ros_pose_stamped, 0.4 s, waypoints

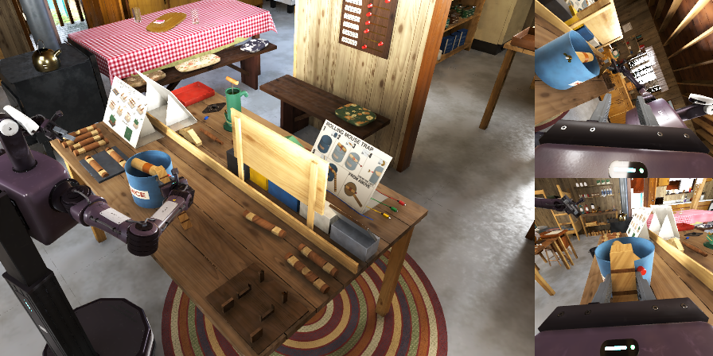R 462 -225 208, 37 89 -26, 92 -38 0, 39. L 403 288 314, 1 -100 0, -47 -1 88, 45. Base. Camera -495 -1329 1339, 66 40 -63, 51 -86 -1
right_pose: {position: {x: 0.4623, y: -0.2255, z: 0.2083}, orientation: {x: -0.661, y: -0.439, z: -0.505, w: 0.338}}
right_gripper: {position: 0.0389}
left_pose: {position: {x: 0.4026, y: 0.2875, z: 0.3139}, orientation: {x: 0.687, y: -0.170, z: 0.177, w: 0.684}}
left_gripper: {position: 0.0447}
base: {forward: 0.0000, left: 0.0000, turn_left: 0.000}

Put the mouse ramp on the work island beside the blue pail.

right_pose: {position: {x: 0.4714, y: -0.2062, z: 0.1815}, orientation: {x: -0.664, y: -0.436, z: -0.506, w: 0.336}}
right_gripper: {position: 0.0290}
left_pose: {position: {x: 0.4025, y: 0.2876, z: 0.3139}, orientation: {x: 0.687, y: -0.170, z: 0.177, w: 0.685}}
base: {forward: 0.0000, left: -0.0001, turn_left: 0.000}
